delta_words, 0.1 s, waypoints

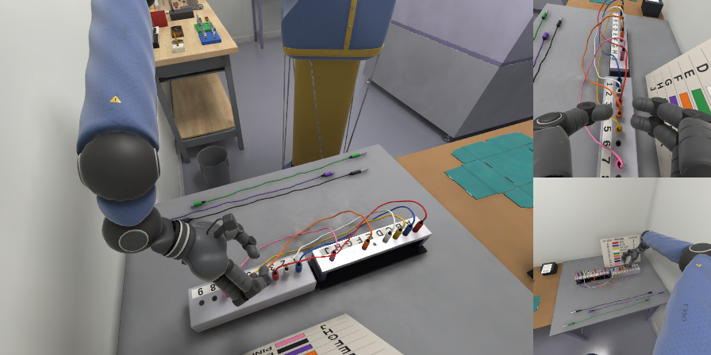R -43 496 209, 64 77 9, 24 -9 -97, 26, tips 0 -25 158, 15 24 161, -15 24 160. Base. Camera 652, -4 73 68, 100 5 0

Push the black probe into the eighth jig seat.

R up 12 away 5 tipaway 0 close 3t500503499i500497499m500498499 B500500500
